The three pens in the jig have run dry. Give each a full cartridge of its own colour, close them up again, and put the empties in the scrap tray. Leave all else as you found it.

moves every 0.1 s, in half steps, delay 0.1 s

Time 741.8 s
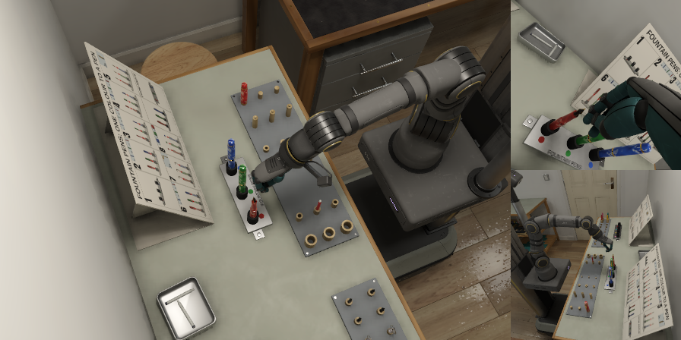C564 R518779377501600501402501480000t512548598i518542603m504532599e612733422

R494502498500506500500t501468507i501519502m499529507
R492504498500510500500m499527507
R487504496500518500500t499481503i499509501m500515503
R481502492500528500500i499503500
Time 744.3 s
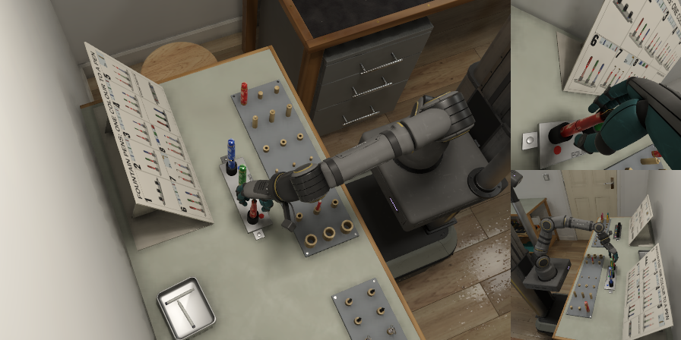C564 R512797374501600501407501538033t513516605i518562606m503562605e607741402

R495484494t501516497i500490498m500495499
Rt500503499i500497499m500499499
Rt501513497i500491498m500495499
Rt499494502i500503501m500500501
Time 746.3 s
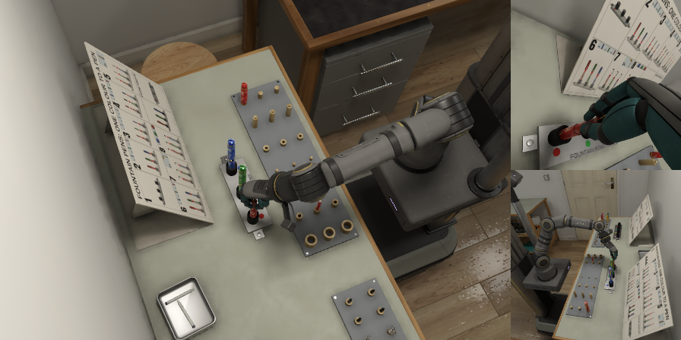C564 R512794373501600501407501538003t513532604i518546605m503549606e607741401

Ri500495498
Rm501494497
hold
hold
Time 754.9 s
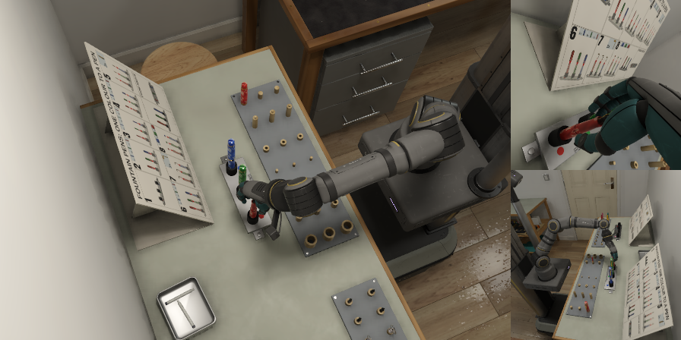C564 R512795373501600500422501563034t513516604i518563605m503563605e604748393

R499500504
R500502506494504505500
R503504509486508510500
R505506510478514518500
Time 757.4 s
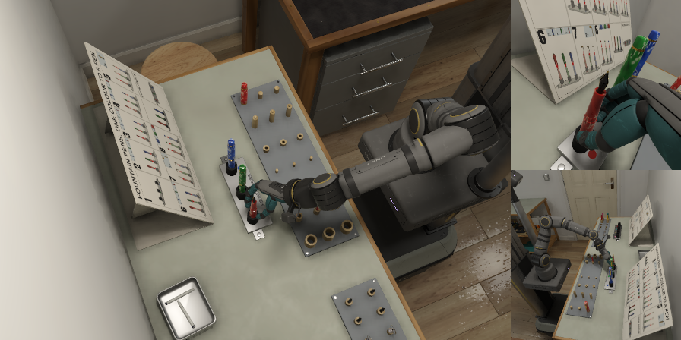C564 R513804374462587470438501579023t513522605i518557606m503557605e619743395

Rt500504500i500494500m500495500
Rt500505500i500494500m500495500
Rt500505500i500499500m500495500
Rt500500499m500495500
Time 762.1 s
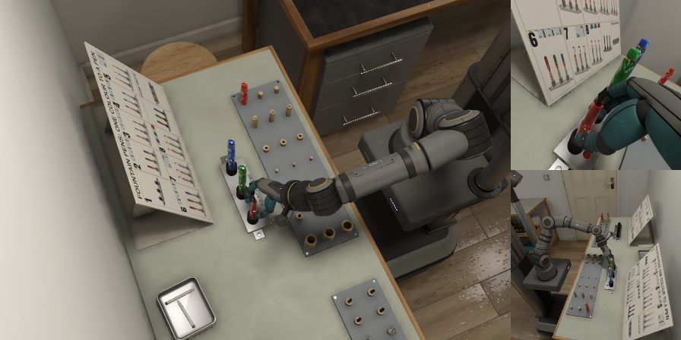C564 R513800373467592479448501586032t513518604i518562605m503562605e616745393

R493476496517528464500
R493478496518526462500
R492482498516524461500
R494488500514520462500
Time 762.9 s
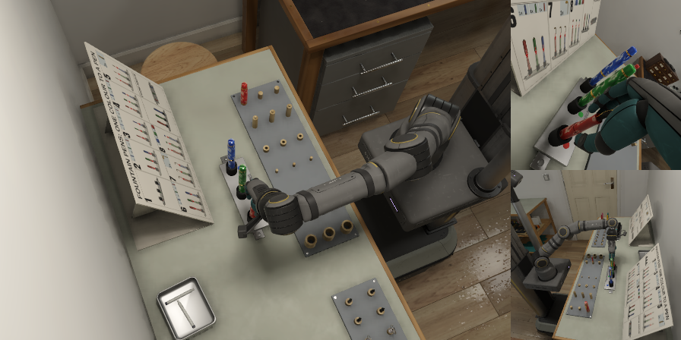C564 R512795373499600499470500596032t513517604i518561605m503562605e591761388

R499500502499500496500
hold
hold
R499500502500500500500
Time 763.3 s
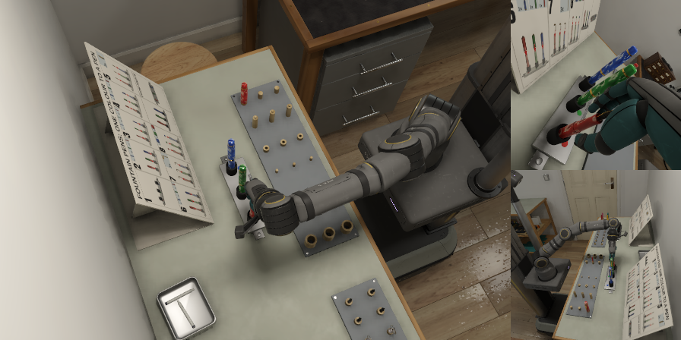C564 R512795373501600499471501596032t513517604i518561605m503562605e588763388

Rt500503500i500498500m500497500
R501498502t500505500i500496500m500495500
Ri500496500
Rt500504500i500496500m500495500
Rt500504500i500496500m500495500
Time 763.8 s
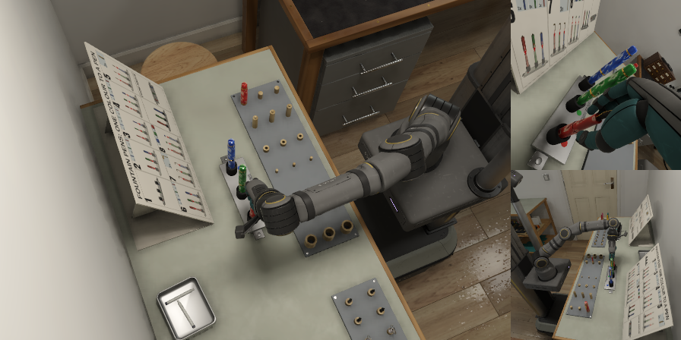C564 R512795373501600500471501596023t513521604i518558605m503557605e589762388

Rt500504500i500496500m500495500
Rt500504500i500496500m500495500
Rt500504500i500496500m500495500
Rt500504500i500495500m500495500
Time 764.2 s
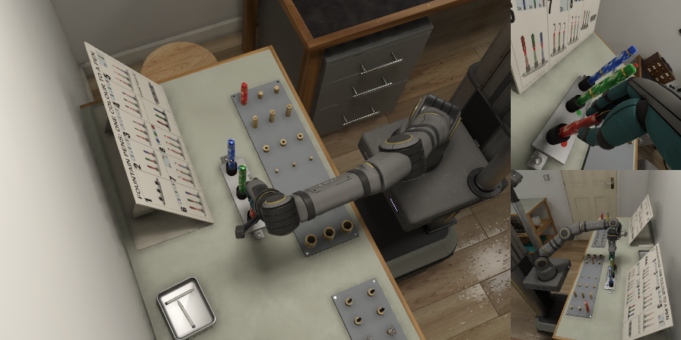C564 R512795373501600500471501596013t513526604i518553605m503551605e589762388

Rt500504500i500495500m500495500
Rt499504500i500501500m500495500
Rt499500500i500501500m500495500
Rt500507498i500493498m500499499
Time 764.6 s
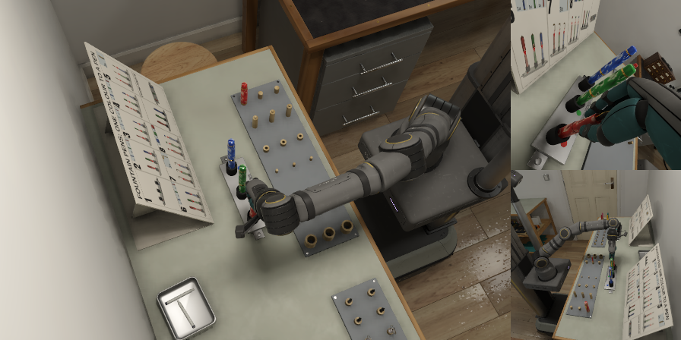C564 R512795373501600500471501596006t513529605i518552606m503545606e589762388

Rt501512496i499489497m500498498
Rt501512496
Rt502513495i499490496m500497498
hold
Rt502513495i500488496
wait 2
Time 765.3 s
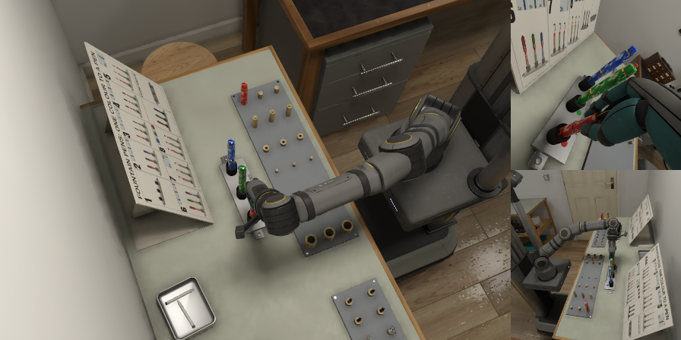C564 R512795373501600500471501596002t512531604i518550606m503543604e589762388

hold
R499498502500490500500t502515494i498487495
R499498502500478500500t503518493i498485494m501498500
R501498502500470500500t503519492i498484493
R501498502500466500500
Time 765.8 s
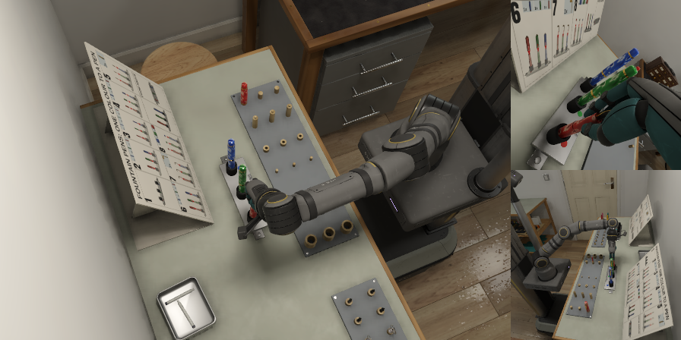C564 R512795373501600500465501594001t512532604i519550606m504542604e590761388

R501498502500464500500m500498499
R499498502500464500500
R499500502498464499500
R499500502500464500500t502522490i498481492
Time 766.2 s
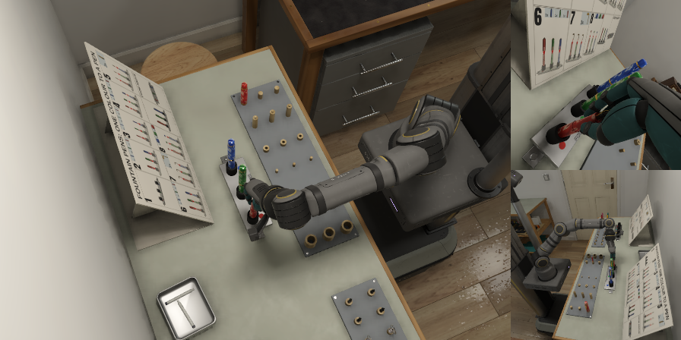C564 R512795373501600500448501585001t514532604i519550606m504541604e597755389

R499500502500464500500t502524489i497480491m500498499
R499498504500466500500t503527487i499477490m500498499
R499498504500474500500t502526487i500477489
hold
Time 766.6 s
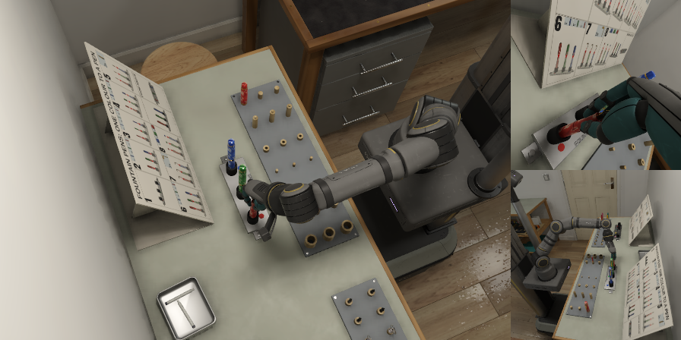C564 R512795373501600500433501574000t515533604i520549606m504540603e601751391

hold
hold
hold
R500498506498486499500
R500498506498470499500
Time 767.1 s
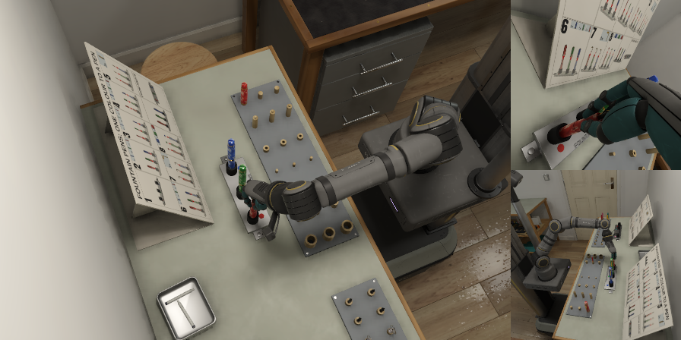C564 R512795373501600500429500570000t515534604i520548606m503540603e603749392

R500498506500458500500
R498500506500452500500
R498500506500450500500i496481491m501497498
R498500506500452500500
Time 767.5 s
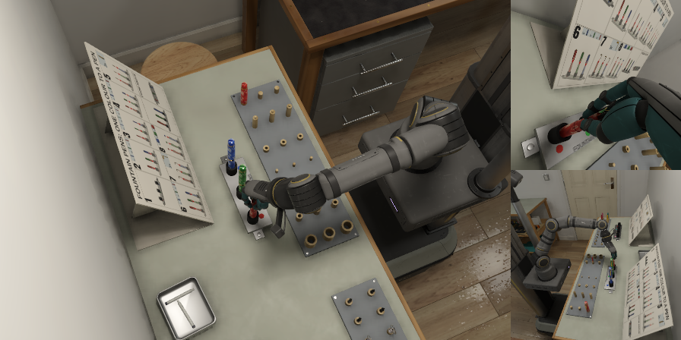C564 R513795373501600500417501556000t516535603i520548605m503539603e606745396

R498500506500464500500
R497498503
R497498503
hold
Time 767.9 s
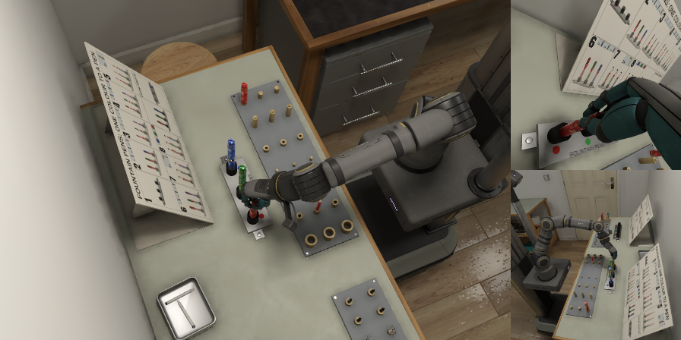C564 R513795374501600501407501537000t519536603i520549606m504538602e608741401

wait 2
Rt498512495i498489496m500500499
R495496503t499500500i500499500m500500501
R494494500t500499500i500501500m500501500
R494494500500504500500t500499500i500501500m500503501
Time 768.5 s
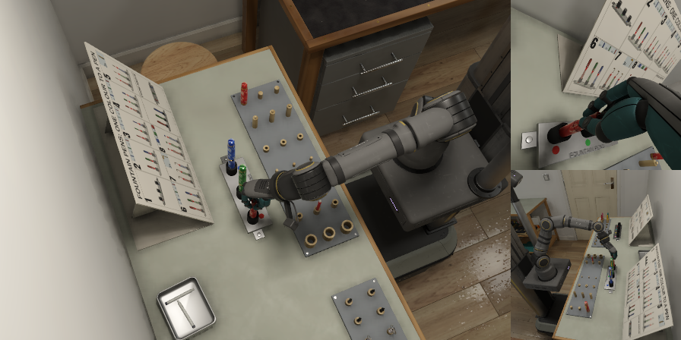C564 R513795374501600501407501536000t519535603i521550606m504537602e608741402

R494496500500518500500t500499499i500502499m500504500e494516477
R494496500500538500500t500498499i500503499m500505501
R496496499500566500500t497491500i499508499m500517503
R496498499500590500500t494487501i498507500m500523504
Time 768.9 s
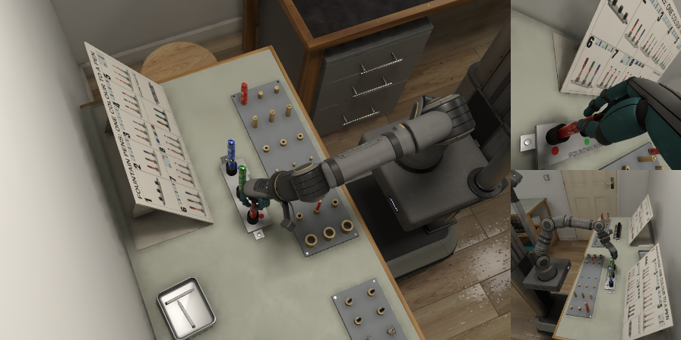C564 R512795374501600501410501543001t520532603i521552605m504538601e607743399

R496500499500606500500t493487501i498504500m500524503
R498502499500610500500t496495501m499511502
R500502500500596500500m499500501
R500504500500578500500m500495500
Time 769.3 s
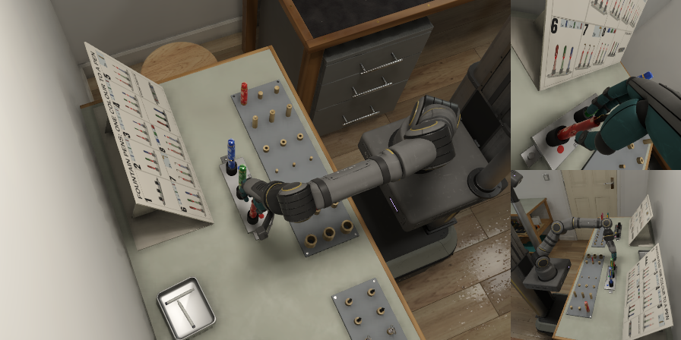C564 R512794373501600500442501582029t513519604i518558605m504563605e598754390

R501504502501550498500m500496500
R501502502i499500500
hold
hold
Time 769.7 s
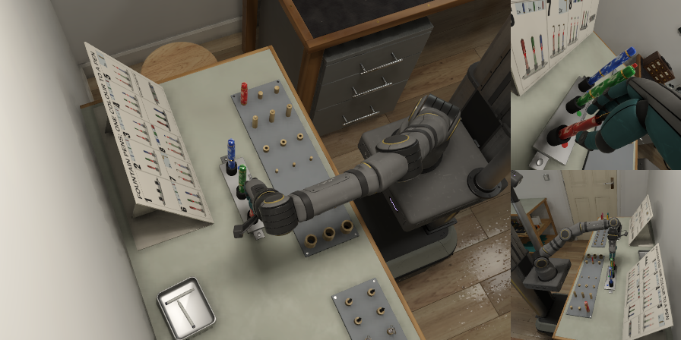C564 R512794373501600499473501596026t513520605i518558605m504558605e587764389

hold
hold
R501504502
R503508503
R503510503
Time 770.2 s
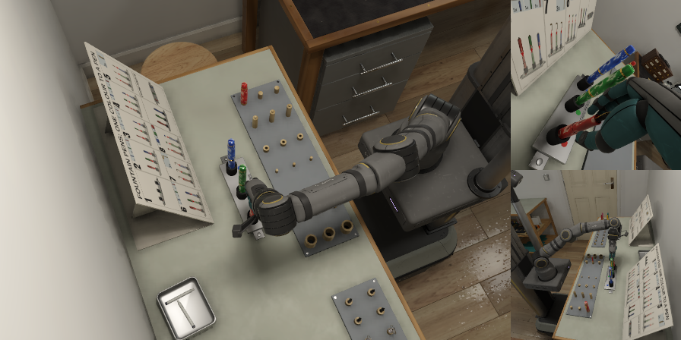C564 R512795373502600499474501597026t513520605i517558605m503558605e586764389

R503510503
hold
R501504502
R499502502
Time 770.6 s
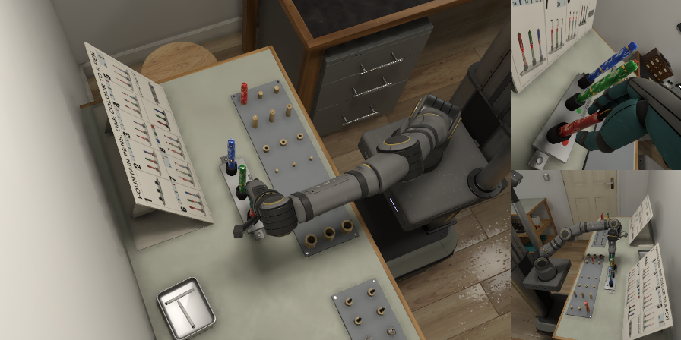C564 R512796373502600499474501597026t513520605i517558605m503558605e588763388

hold
hold
Rt499505500i500495500m500495500
hold
Rt500505500i500495500m500495500
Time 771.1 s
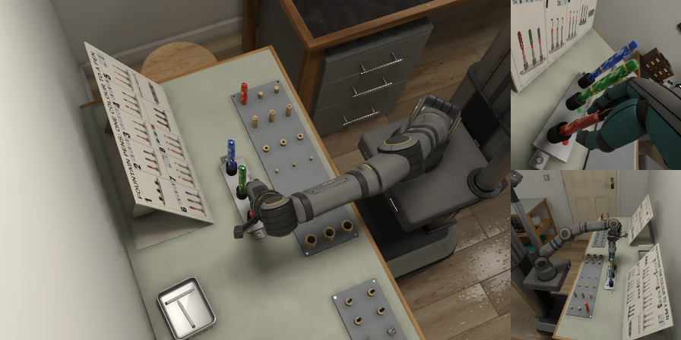C564 R512797373502600499474501597021t513522605i517556605m503556605e588763388

Rt500505500i500495500m500495500
Rt500505500i500495500m500495500
Rt500505500i500495500m500495500
Rt500505500i500500499m500495500
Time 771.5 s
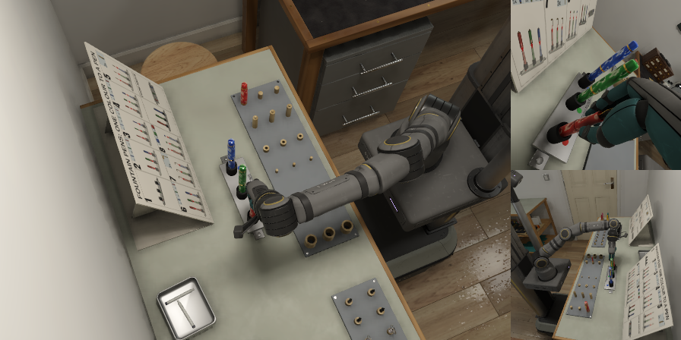C564 R512797373502600499474501597010t513528605i517551606m503550605e588763388

Rt500500499m500495500
Rm500495500
Rt500506498i500495499m500499499
Rt501515496i500490498m500498498
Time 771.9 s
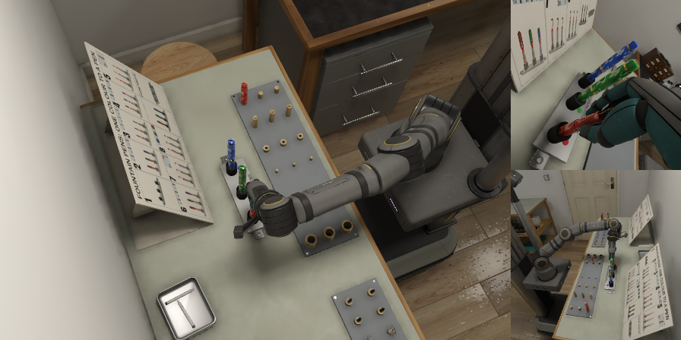C564 R512797373502600499474501597007t513529604i518552605m503544606e588763388

Rt502522492i499485495m500496497
Rt503521491i499484494m500496497
hold
hold
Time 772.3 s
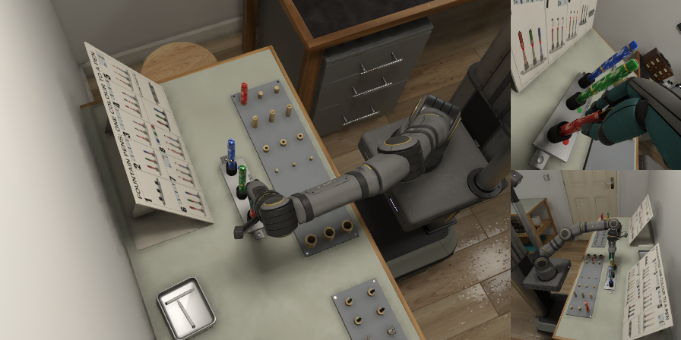C564 R513797373502600499474501597001t512533604i518551606m503540602e588763388

R499500504500488500500t505527486i499478490m501496498
R499500504500476500500t505529485i498477489
R499500504500466500500t506529484i499476489
R499500504500462500500
R495500503500460500500t506526487i498479490
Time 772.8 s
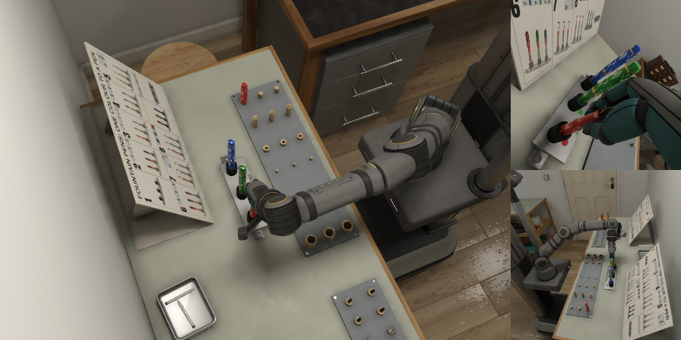C564 R513797373502600500465501594000t511534604i518551605m505539602e592760388

R495500503500460500500t507528484i498476488
R495500503500460500500
R496500501499460502500
hold
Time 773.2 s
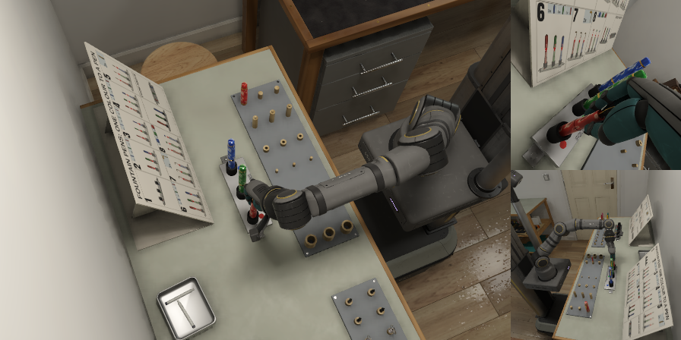C564 R513797374502600500446501584000t509534603i519550605m505539602e598755389

R498500501498482499500
Rt511527485
hold
R496500501500500500500
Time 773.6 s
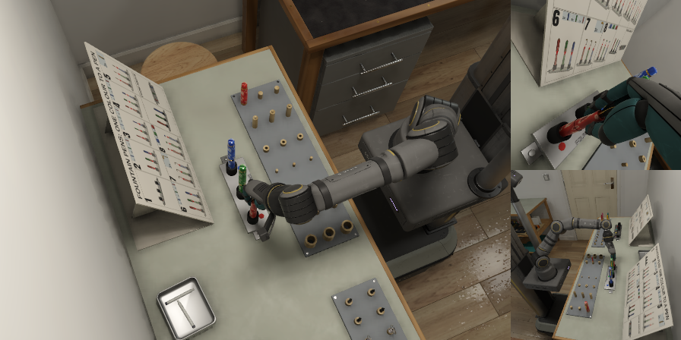C564 R513797374502600500436501577000t508535603i519550605m505540602e601751391

hold
hold
R496496499t509521490i498482492
R495490496t503508498i499494498m500499500
R494486494t500499500i499501500m500501500
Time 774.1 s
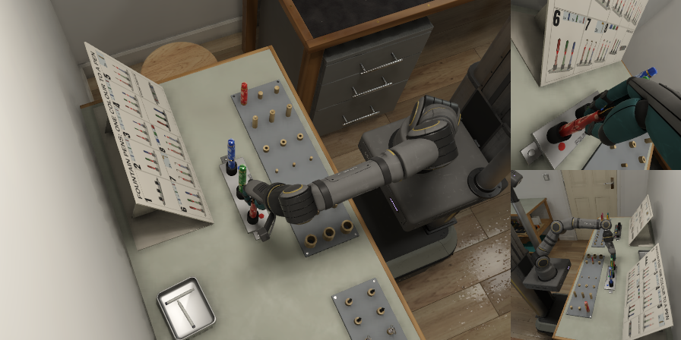C564 R513797374501600501436501577000t508535603i520550605m505539602e601751391

R494484494498502499500t501499500i499502500m500502500
R495486496498512501500t501499500i500502500m500502500
R494490498499526502500t501499500i500502500m500502500
R494494498500546500500t502494500i499505500m501508500
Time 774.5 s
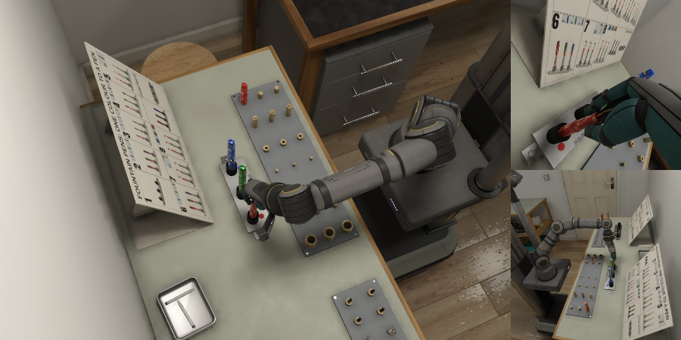C564 R512795373502600500437501578002t508532603i519552606m505542603e600752390

R494496498500560500500t504490500i499506500m500513501
R494500498500560500500t504491501i499504500m500516502
R496502499500552500500t503495501i499500500m499514502
R499502502500534500500m499504501
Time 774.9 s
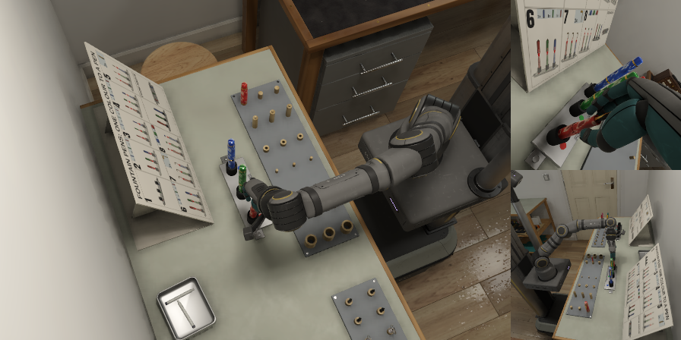C564 R512794373501600500460501592019t511524604i518558606m505554604e592760388

Rm499498501
hold
hold
hold
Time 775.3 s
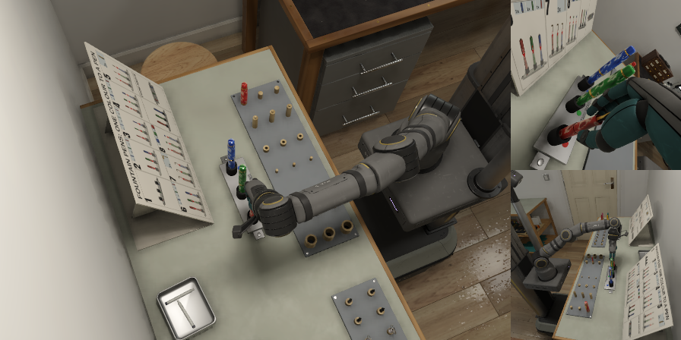C564 R512795373501600500474501597022t512522604i518557606m504557606e586765389

hold
Rt500505500i500494500m500494500
hold
Ri500494500m500494500
Rt500504500i500494500m500494500
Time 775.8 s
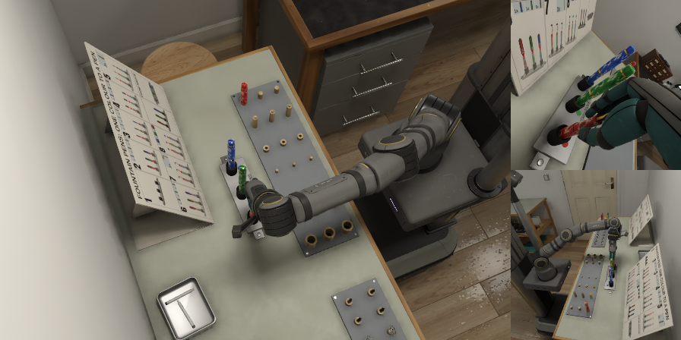C564 R512795373501600500474501597013t513526604i518552606m503552606e586765389

Rt500504500i500494500m500494500
Rt500504500i500499499m500498499
hold
Rt500505498i500493498m500496498
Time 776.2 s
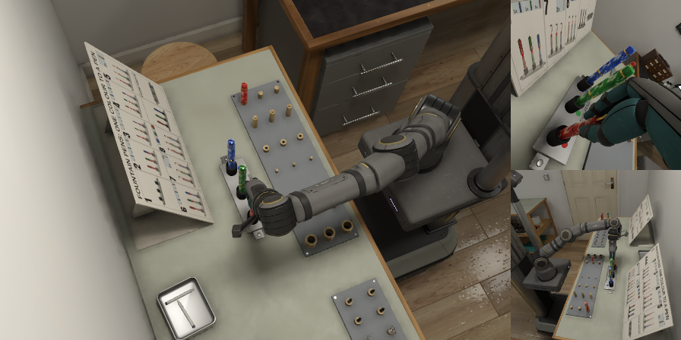C564 R511794373501600500474501597007t513529605i518549606m503548606e586765389

Rt501509497i499489497m500494498
Rt501512495i499487496m500492497
hold
Rm501494498
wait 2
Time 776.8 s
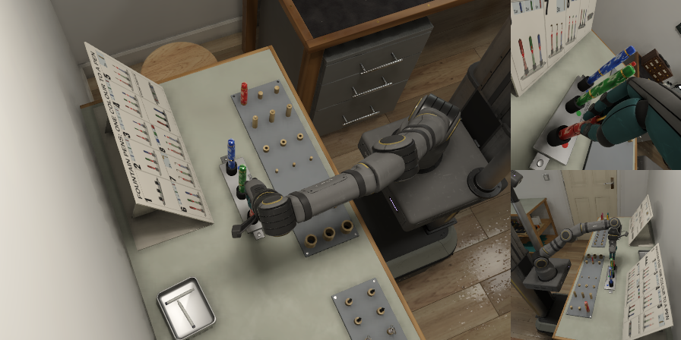C564 R511795373501600500474501597003t513531604i518547606m503547606e586765389

R501498498500484500500
R501498498500466500500
R501498498498440499500
R500498500498420499500
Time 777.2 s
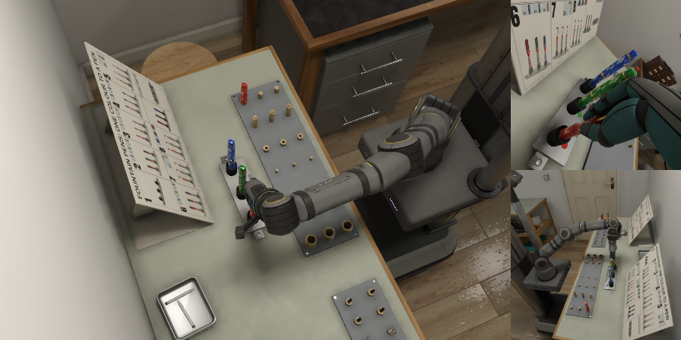C564 R511794373501600500465500594003t513531604i518547606m503547606e588763389

R502500501500406500500e590418526
R502500501500400500500
R502500501500398500500
R502498501500396500500
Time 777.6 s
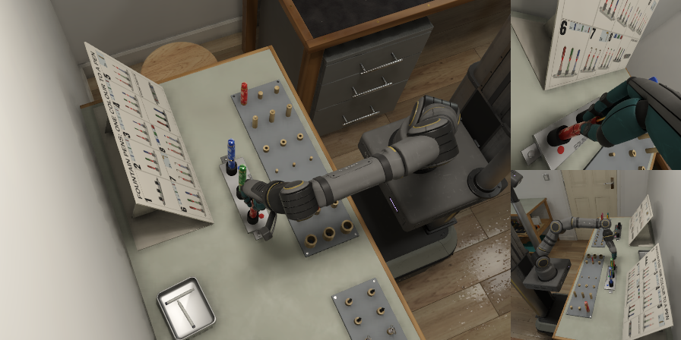C564 R512795373502600500425501567003t513531604i518546605m503547606e602751392

R503500503499396502500
R503500503499396502500
R503500503498396499500
R501500502498396499500
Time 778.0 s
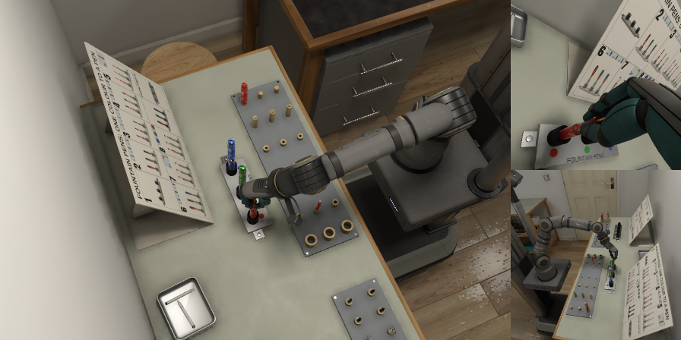C564 R512795373501600501401501516003t514531604i518545605m503547606e608740404

R501498504498398499500t499511496i499492497m501493496
R501498504499398502500
R499498504499398502500
R499498504498398501500
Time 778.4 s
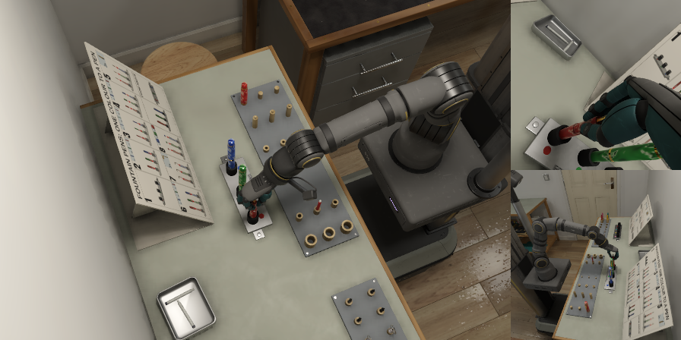C564 R512795374501600502408502462003t513531604i518546605m504548606e606736415

R497498503498398501500
R497498503496396499500
R497498503498396499500
R497498503496396499500
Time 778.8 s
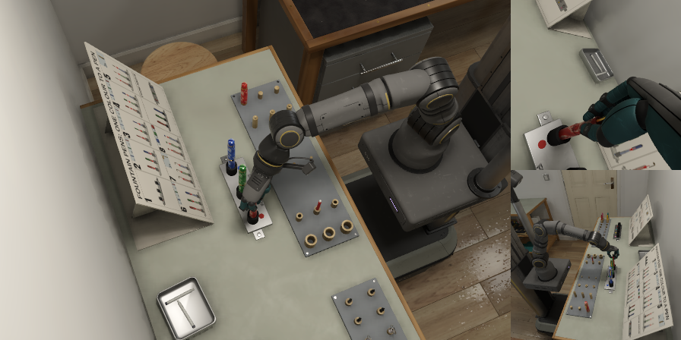C564 R512794374500600503442502419003t513531604i518545605m504547606e600737419

R497498503496396499500
R497498503496398499500
R496500505498412499500
R496500505498430499500
